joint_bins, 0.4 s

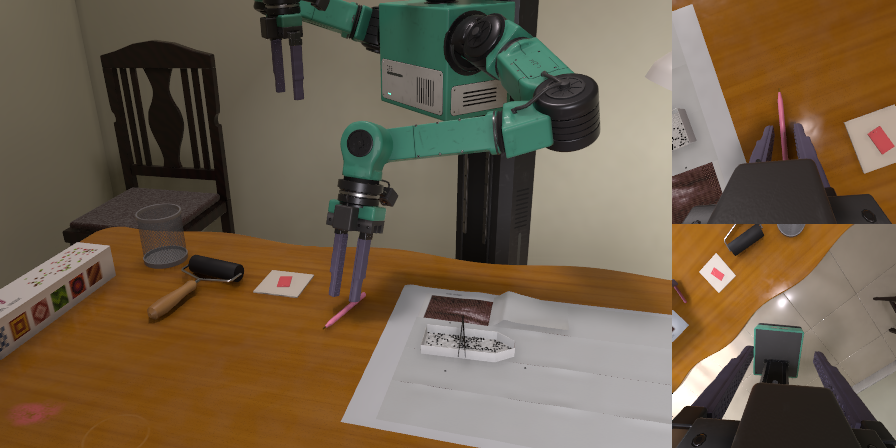R joints 111 26 -87 87 -71 103 -116, 386 -20 284, 0 0 -100, 0 -100 0, 80. L joints 34 75 -54 122 49 -76 79, 459 330 35, 29 17 -94, 50 -87 0, 26. Torso joints 680. Camera 837 1106 513, -40 -83 -39, -89 45 -5

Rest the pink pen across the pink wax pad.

128 128 128 128 128 128 128 255 123 124 124 121 120 136 129 82 128
